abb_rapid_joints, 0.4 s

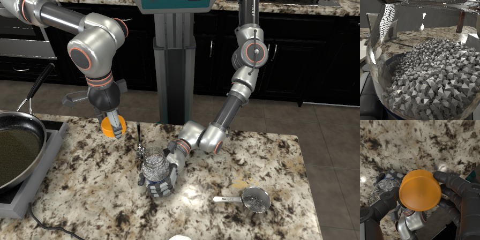R joints 94 34 -97 96 93 -85 -144, 640 -202 222, 0 0 -100, -90 -43 0, 59, tips 0 -38 145, 23 29 146, 0 38 147, -23 31 146. L joints 52 2 -83 37 -121 -22 -88, 744 -115 52, 76 -64 -9, -64 -77 0, 23, tips 0 28 143, 23 -12 142, 0 -12 144, -23 -18 144. Torso joints 862. Base. Camera 1130 -45 757, -68 4 -73, 6 100 0
T_ROB_R: MoveAbsJ [94.0,34.1,-97.3,95.7,92.6,-84.6,-144.0], vmax, fine, tool0;
T_ROB_R: g_MoveTo 58.9;
T_ROB_R: Set_thumb [0.0,-38.4,144.5];
T_ROB_R: Set_index [23.0,28.9,145.9];
T_ROB_R: Set_middle [0.0,38.2,146.8];
T_ROB_R: Set_ring [-23.0,30.7,146.2];
T_ROB_L: MoveAbsJ [51.7,2.2,-82.6,36.9,-121.2,-21.7,-88.1], vmax, fine, tool0;
T_ROB_L: g_MoveTo 22.6;
T_ROB_L: Set_thumb [0.0,27.8,143.0];
T_ROB_L: Set_index [23.0,-12.3,142.4];
T_ROB_L: Set_middle [0.0,-12.5,143.8];
T_ROB_L: Set_ring [-23.0,-17.7,144.0];
Set_torso [862.2];
Set_base [0.0,0.0,0.0];

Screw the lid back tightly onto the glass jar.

T_ROB_R: MoveAbsJ [93.9,18.7,-96.3,81.0,94.4,-85.7,-153.6], vmax, fine, tool0;
T_ROB_R: g_MoveTo 43.9;
T_ROB_R: Set_thumb [0.0,-7.0,135.4];
T_ROB_R: Set_index [23.0,15.2,142.8];
T_ROB_R: Set_middle [0.0,13.5,141.8];
T_ROB_R: Set_ring [-23.0,13.3,142.2];
T_ROB_L: MoveAbsJ [51.5,2.7,-81.8,38.2,-120.4,-20.4,-89.7], vmax, fine, tool0;
T_ROB_L: g_MoveTo 7.8;
T_ROB_L: Set_thumb [0.0,0.0,132.3];
T_ROB_L: Set_index [23.0,-6.1,140.8];
T_ROB_L: Set_middle [0.0,0.9,139.6];
T_ROB_L: Set_ring [-23.0,-6.5,141.1];
